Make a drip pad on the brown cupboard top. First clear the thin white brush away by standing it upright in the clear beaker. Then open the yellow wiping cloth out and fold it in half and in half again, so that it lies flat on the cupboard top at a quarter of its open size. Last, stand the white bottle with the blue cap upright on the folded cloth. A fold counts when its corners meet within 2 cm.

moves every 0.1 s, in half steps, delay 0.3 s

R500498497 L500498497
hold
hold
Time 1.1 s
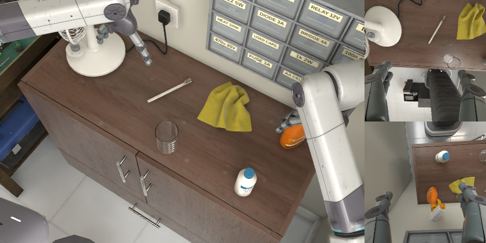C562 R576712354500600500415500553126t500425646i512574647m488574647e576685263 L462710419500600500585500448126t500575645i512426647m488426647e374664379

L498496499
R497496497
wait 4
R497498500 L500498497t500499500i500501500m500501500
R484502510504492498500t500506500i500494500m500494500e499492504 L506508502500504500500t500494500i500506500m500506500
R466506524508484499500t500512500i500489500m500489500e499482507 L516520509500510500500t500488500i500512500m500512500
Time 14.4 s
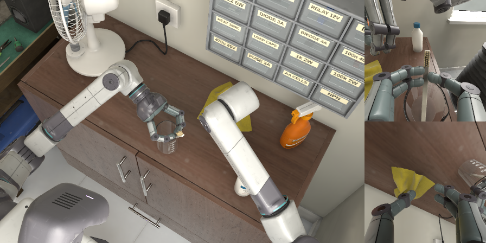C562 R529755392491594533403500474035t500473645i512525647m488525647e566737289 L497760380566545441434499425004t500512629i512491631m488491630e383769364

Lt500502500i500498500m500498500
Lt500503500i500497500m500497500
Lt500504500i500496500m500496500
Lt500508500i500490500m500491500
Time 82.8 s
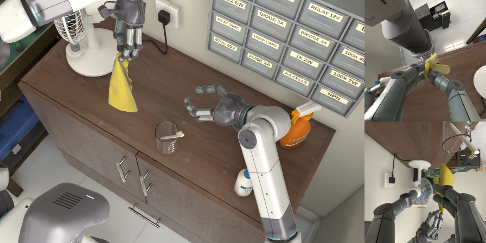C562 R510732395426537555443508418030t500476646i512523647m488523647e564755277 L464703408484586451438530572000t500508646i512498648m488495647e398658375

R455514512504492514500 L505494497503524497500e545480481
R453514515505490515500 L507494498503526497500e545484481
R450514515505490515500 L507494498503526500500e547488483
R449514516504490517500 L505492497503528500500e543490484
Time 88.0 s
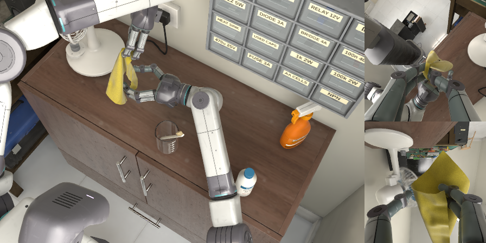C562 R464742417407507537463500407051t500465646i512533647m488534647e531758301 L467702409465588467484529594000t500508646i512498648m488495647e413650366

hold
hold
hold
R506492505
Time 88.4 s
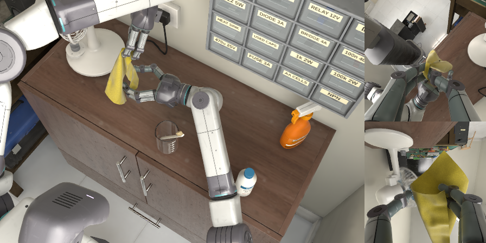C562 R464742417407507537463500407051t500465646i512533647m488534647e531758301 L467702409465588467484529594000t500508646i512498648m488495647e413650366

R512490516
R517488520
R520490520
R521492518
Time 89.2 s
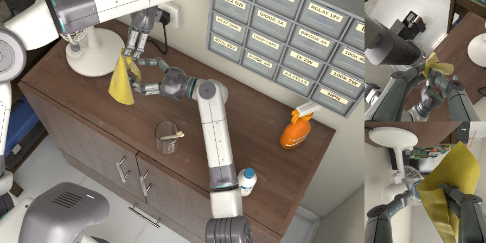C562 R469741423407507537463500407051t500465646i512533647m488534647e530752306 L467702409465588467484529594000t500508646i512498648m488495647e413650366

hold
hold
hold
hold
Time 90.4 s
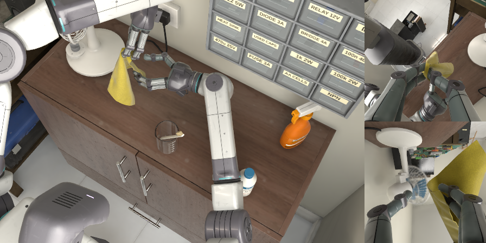C562 R472740426407507537463500407049t500466646i512532647m488533647e530750308 L467702409465588467484529594000t500508646i512498648m488495647e413650366

R497494492t500505500i500495500m500494500
R498494490t500505500i500495500m500494500
R496494489t500505500i500495500m500494500
R498496490t500505500i500495500m500494500
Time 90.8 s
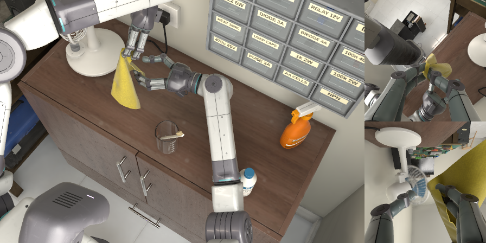C562 R472740425407507537463500407036t500473646i512526647m488526647e530751307 L467702409465588467484529594000t500508646i512498648m488495647e413650366

R498496490t500505500i500495500m500494500
R498496490t500505500i500495500m500494500
R497496492t500505500i500495500m500494500
R497494492t500505500i500495500m500494500
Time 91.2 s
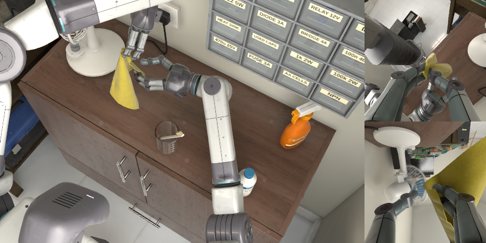C562 R471740424407507537463500407023t500479646i512520647m488519647e530752306 L467702409465588467484529594000t500508646i512498648m488495647e413650366

R498494493t500505500i500495500m500494500
Rt500505500i500495500m500494500
Rt500505500i500495500m500494500
Rt500505500i500494500m500494500
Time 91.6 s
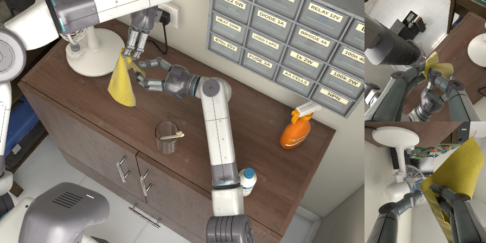C562 R470739423407507537463500407011t500485646i512515647m488512647e531753306 L467702409465588467484529594000t500508646i512498648m488495647e413650366

Rt500505500i500494500m500494500
Rt500505500i500494500m500494500
Rt500505500i500494500m500495499
Rt500507499i500494499
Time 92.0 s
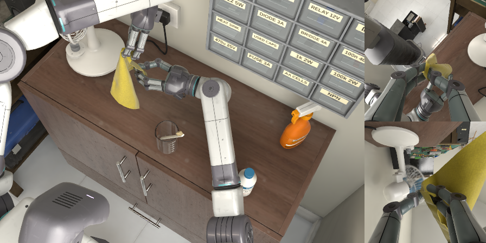C562 R470739422407507537463500407000t500491646i512509647m488505647e531753306 L467702409465588467484529594000t500508646i512498648m488495647e413650366

Rt500505497i500496498m500494497
Rt500509496i500493497m500492496
Rt500512494i500490495m500489495
hold
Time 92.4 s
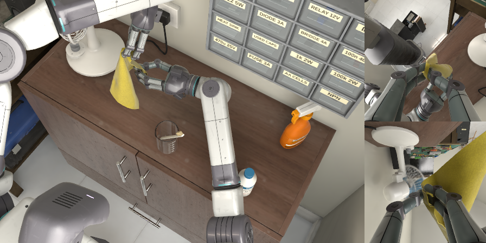C562 R470739422407507537463500407000t500492647i512506648m488504648e531753306 L467702409465588467484529594000t500508646i512498648m488495647e413650366

hold
hold
hold
hold
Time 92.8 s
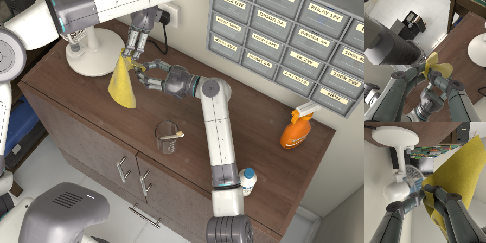C562 R470739422407507537463500407000t500493647i512505647m488504648e531753306 L467702409465588467484529594000t500508646i512498648m488495647e413650366

hold
hold
hold
hold
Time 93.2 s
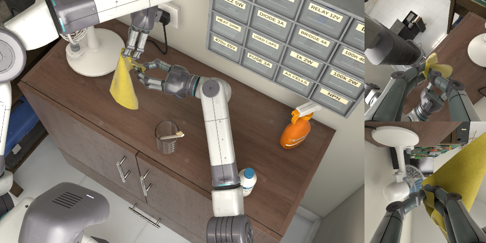C562 R470739422407507537463500407000t500493647i512505647m488504648e531753306 L467702409465588467484529594000t500508646i512498648m488495647e413650366

hold
hold
hold
hold
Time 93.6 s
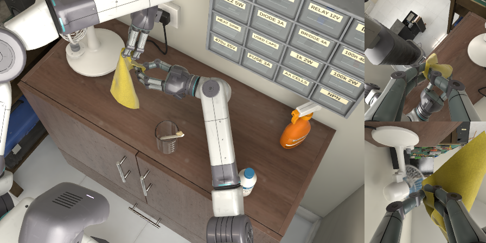C562 R470739422407507537463500407000t500493647i512505647m488503648e531753306 L467702409465588467484529594000t500508646i512498648m488495647e413650366

hold
hold
hold
hold
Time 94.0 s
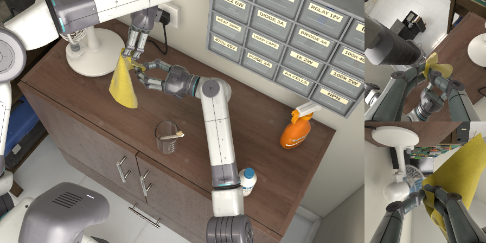C562 R470739422407507537463500407000t500493647i512505647m488503648e531753306 L467702409465588467484529594000t500508646i512498648m488495647e413650366

hold
hold
hold
hold
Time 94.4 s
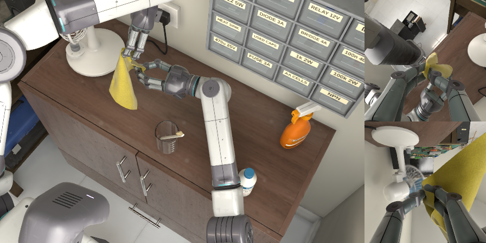C562 R470739422407507537463500407000t500493646i512505647m488503648e531753306 L467702409465588467484529594000t500508646i512498648m488495647e413650366

hold
hold
hold
hold
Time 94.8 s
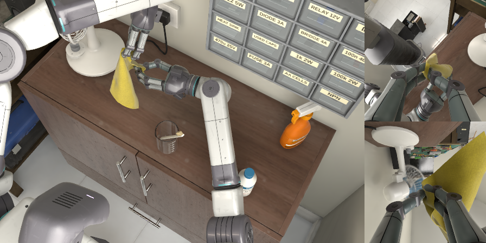C562 R470739422407507537463500407000t500493646i512505647m488503648e531753306 L467702409465588467484529594000t500508646i512498648m488495647e413650366

R502496489497502492500 L491498498504496498500
R501496480490506484500e529494491 L480500501507492495500e471502509
R501492472487510475500e543490487 L469500502509486492500e447502515
R498492466484510467500e546484490 L462504504512482489500e433506516
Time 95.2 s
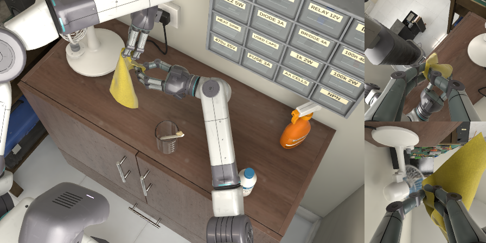C562 R470739422407507537463500407000t500493646i512505647m488503648e531753306 L467702409465588467484529594000t500508646i512498648m488495647e413650366

R497494463481512464500e544476496 L457504507515478489500e423508515
R499494462479512463500 L454506507516476488500e419514514
R500488460479512460500 L455508509516476488500e417518513
R499486459479512460500 L457516510515478489500e423526512
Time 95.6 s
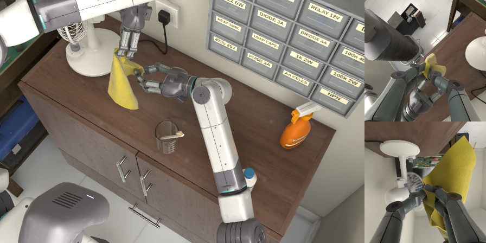C562 R470739417413529541457498410000t500493646i512505647m488503648e541751302 L461703411474592471475522594000t500508646i512498648m488495647e397649368

R497476458479514460500 L458520511515478489500e424532514
R494474455478514462500 L457528513516478488500e424540514
R493468454478512462500 L458530514516478488500e424546511
R493470454478512462500 L458530514516478488500e428550509
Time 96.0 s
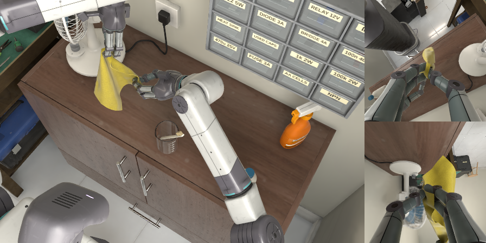C562 R471738409429557542448498415000t500493646i512505647m488503648e548741304 L452706414487597478461515591000t500508646i512498648m488495647e379654370

R490468457479512460500 L461532511515478489500e432554507
R486470461479512460500 L466530505516478490500e435558504
R484472467478512462500 L472530502516478490500e442558503
R480472472478512462500 L477528499516478488500e446556498
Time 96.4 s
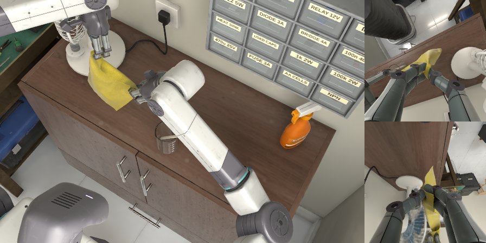C562 R470733400453580537440501420000t500493646i512505647m488503648e547727309 L443713417498599488447509585000t500508646i512497648m488495647e362664371

R478474473479512463500 L480528496515478489500e450556496
R480478477481510467500e446430525 L481524494514482491500e460554497
R486480483487508475500e460436516 L486516495509486492500e470542498
R493486486492506482500e474452509 L490512496507490495500e483530498
